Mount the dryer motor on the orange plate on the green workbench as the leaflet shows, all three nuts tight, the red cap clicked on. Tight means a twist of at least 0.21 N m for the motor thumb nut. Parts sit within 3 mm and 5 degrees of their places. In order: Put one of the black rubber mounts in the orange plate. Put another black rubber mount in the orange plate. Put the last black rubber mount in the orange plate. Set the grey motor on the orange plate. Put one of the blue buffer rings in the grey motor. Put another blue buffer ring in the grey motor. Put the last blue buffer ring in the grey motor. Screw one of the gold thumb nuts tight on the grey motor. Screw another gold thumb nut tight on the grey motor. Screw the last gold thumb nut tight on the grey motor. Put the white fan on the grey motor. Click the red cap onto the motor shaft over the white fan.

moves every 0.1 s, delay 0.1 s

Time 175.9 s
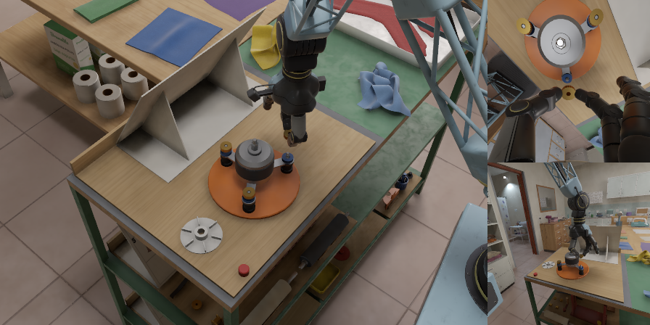C550 R524737473499600503479497598021t500476676i530595676m500521678r470595677e543575404

R500500500500500500500
Re496502497
hold
hold
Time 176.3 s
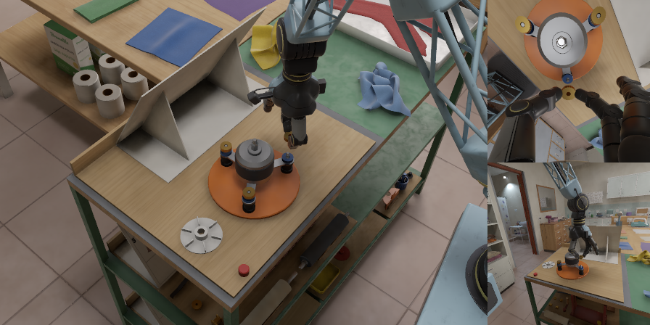C550 R525737473499600503478497598021t500476676i530595676m500521678r470595677e542575404

hold
R500511500
R499522500
R498525500
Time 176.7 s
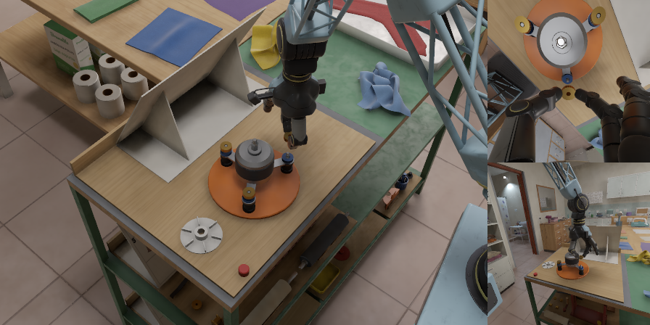C550 R525739473499600503478497598021t500476676i530595676m500521678r470595677e541576404

R499521500
R500516499
R500511500
hold
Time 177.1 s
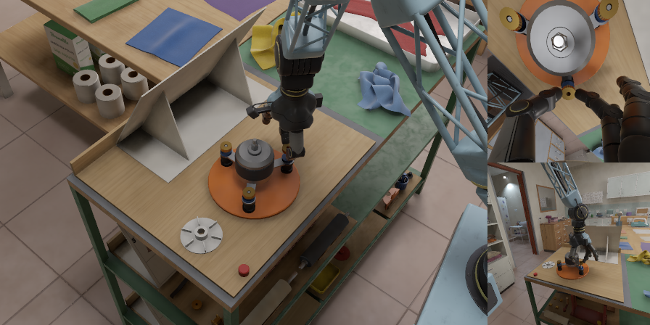C550 R524748473499600503478497598021t500476676i530595676m500521678r470595677e538582410

R501501500m500487496
R500500499t500509497
Rm500490497
Rt500503499m500491497r500500499
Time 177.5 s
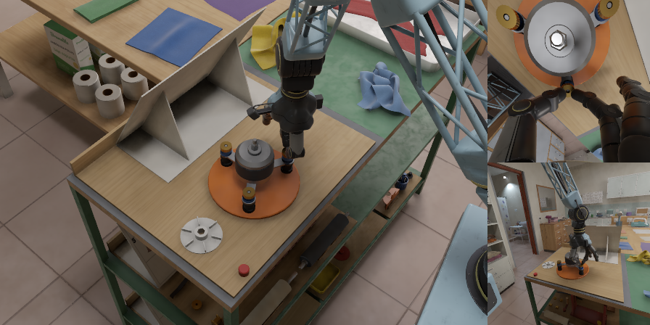C550 R524749473499600503478496598007t500484673i530595676m500514676r470595677e538582411

Rt500498501i500508496m500497499r500508496
R500503499t500490502i500517491m500507501r500520488
R500502498t500485503i500523487m500514502r500528482
Rt500484503i500520487m500516502
